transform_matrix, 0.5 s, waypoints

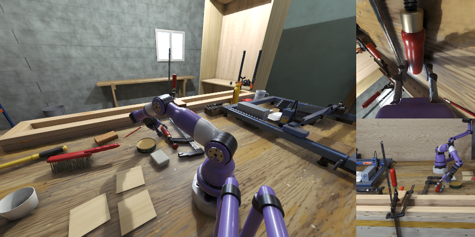R 326 -315 29, -23 -67 -71, 57 50 -66, 33. Camera 28 312 438, 27 -86 -43, -95 -30 0
matrix: -0.789 0.567 -0.235 0.326 0.556 0.498 -0.665 -0.315 -0.260 -0.656 -0.709 0.029; gripper: 0.033

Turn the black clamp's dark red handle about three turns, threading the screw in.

matrix: -0.786 0.570 -0.241 0.326 0.561 0.494 -0.664 -0.315 -0.260 -0.657 -0.708 0.027; gripper: 0.048
